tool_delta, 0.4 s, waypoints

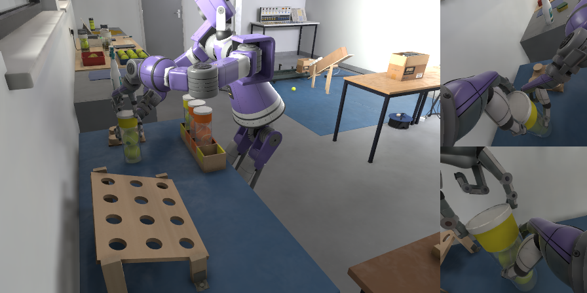R -377 555 1158, 18 58 -79, -98 0 -22, 67, tips 15 6 125, 24 88 126, 6 88 126, -10 43 56. L -376 451 1155, -1 100 0, 88 1 -47, 74, tips 14 -1 125, 24 -89 125, 6 -91 126, -10 -42 56. Base. Camera 668, 0 46 89, 100 0 0

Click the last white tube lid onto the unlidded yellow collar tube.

R498499501500500500485t502534495i499483499m500484497r500500500 L500503502499500486501t500502500i500499500m500499500r500501500 B500500500
